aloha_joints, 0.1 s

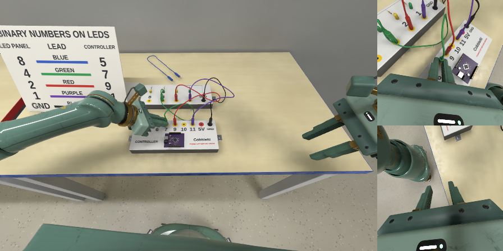R joints 66 80 -42 136 138 -104 -2, 367 -262 183, 0 35 -94, 100 0 0, 40. L joints 58 56 -64 123 74 -54 18, 489 122 54, 37 -60 -71, -85 -52 0, 9. Torso joints 216. Base. Head 5 56. Camera 192 6 486, 56 5 -83, 9 -100 0
[1.007, 0.982, -1.126, 2.150, 1.289, -0.937, 0.307, 0.08, 1.160, 1.388, -0.727, 2.377, 2.410, -1.809, -0.038, 0.36, 0.216, 0.000, 0.000, 0.000, 0.086, 0.977]

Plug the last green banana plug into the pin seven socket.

[1.011, 0.979, -1.125, 2.151, 1.287, -0.943, 0.315, 0.00, 1.160, 1.389, -0.727, 2.377, 2.410, -1.809, -0.039, 0.37, 0.216, 0.000, 0.000, 0.000, 0.087, 0.977]
